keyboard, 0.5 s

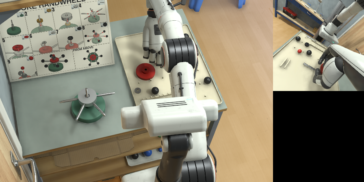R 143 1400 1057, 1 100 -6, 10 -6 -99, 8, tips 24 46 155, 25 88 157, 9 62 105, -14 56 93, -30 56 85. Base. Camera 2333, 3 84 54, 100 -3 0

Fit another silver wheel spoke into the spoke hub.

> d20 f6 w2 i3 e1
